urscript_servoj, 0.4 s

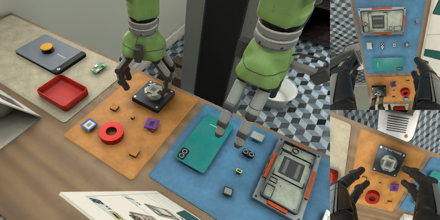R joints -21 -34 56 92 116 153 37, 359 -94 67, 0 0 -100, -16 99 0, 82, tips 18 -53 146, 18 45 146, -18 47 147, -18 -46 147. L joints -8 -33 84 65 110 160 -78, 429 151 143, 0 0 -100, 97 -26 0, 126, tips 18 74 147, 18 -74 147, -18 -74 147, -18 74 147. Torso joints 723. Camera 791 128 497, -63 -25 -74, -38 93 1
servoj([-0.3596, -0.5863, 0.9778, 1.6045, 2.0230, 2.6628, 0.6506]) # right
rq_move(88) # right
set_thumb([0.018, -0.053, 0.146]) # right
set_index([0.018, 0.045, 0.146]) # right
set_middle([-0.018, 0.047, 0.147]) # right
set_ring([-0.018, -0.046, 0.147]) # right
servoj([-0.1331, -0.5719, 1.4706, 1.1418, 1.9126, 2.7910, -1.3556]) # left
rq_move(0) # left
set_thumb([0.018, 0.074, 0.147]) # left
set_index([0.018, -0.074, 0.147]) # left
set_middle([-0.018, -0.074, 0.147]) # left
set_ring([-0.018, 0.074, 0.147]) # left
set_torso([0.723])

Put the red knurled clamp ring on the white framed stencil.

servoj([-0.3107, -0.5487, 1.0270, 1.4989, 2.0768, 2.6063, 0.3628]) # right
rq_move(111) # right
set_thumb([0.018, -0.050, 0.147]) # right
set_index([0.018, 0.041, 0.146]) # right
set_middle([-0.018, 0.040, 0.147]) # right
set_ring([-0.018, -0.041, 0.147]) # right
servoj([-0.1331, -0.5728, 1.4712, 1.1423, 1.9125, 2.7913, -1.3557]) # left
